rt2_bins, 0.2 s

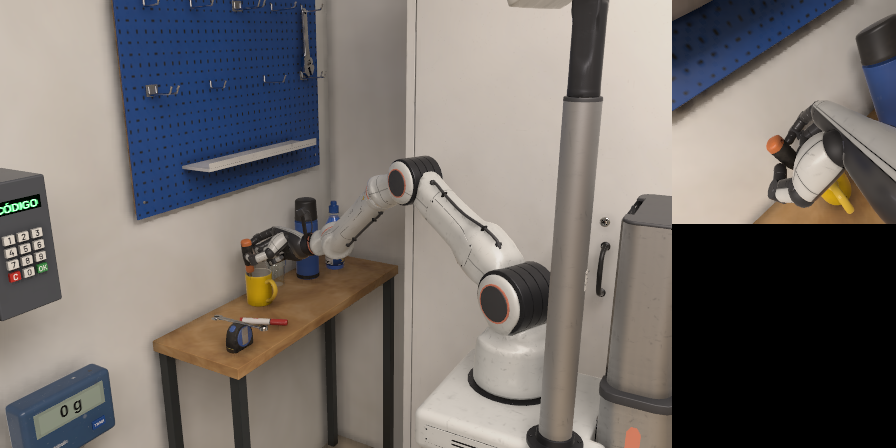R 924 -219 163, 68 64 -36, 70 -71 6, 25, tips 24 34 155, 24 98 156, 9 63 93, -14 59 82, -31 58 75. Camera -260 1112 762, 52 -81 -28, -84 -54 -2

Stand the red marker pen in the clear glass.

0 128 128 128 128 128 128 204 128 129 128 128 128 128 128 127 133 128 126 132 128 128 131
